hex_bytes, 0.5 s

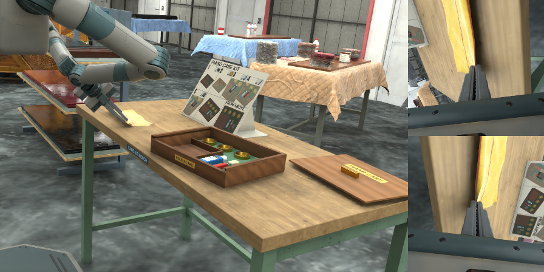R -290 498 1843, 63 70 33, 64 -71 29, 2. L -385 498 2026, 62 71 33, -62 71 -33, 2. Base. Camera 526, 2 28 96, 100 -9 0

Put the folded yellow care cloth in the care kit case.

8027EE7D0800800800E568078167D3800800800E51800800800
